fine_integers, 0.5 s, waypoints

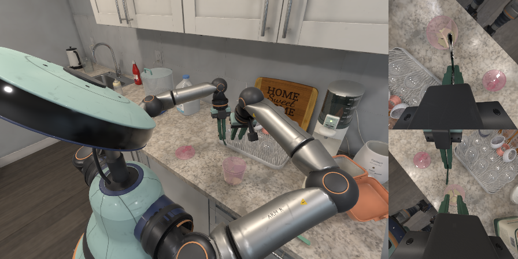R 471 -46 254, 30 34 -89, 72 -70 -2, 17. L 540 66 163, -12 -19 -97, -75 66 -4, 4. Camera -81 -368 719, 59 58 -56, 67 -74 -5
47137,-4625,25439,-26508,-11140,-6154,1744,53986,6607,16294,12002,-26899,1855,431

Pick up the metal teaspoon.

49191,-3019,21439,-25878,-11982,-6721,1744,50987,-193,17894,12043,-25860,1921,25
